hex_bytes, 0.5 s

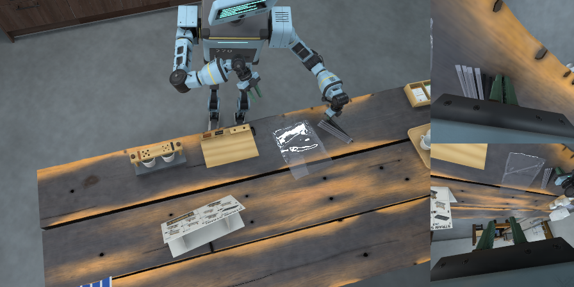R 215 1570 941, 49 72 -50, 72 0 70, 32. L 714 1968 1040, 0 100 0, 78 0 62, 5. Base. Camera 2741, 0 92 40, 100 0 0

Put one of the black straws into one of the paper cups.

800800800800800800B4DAA48046E1800800800FFC800800800
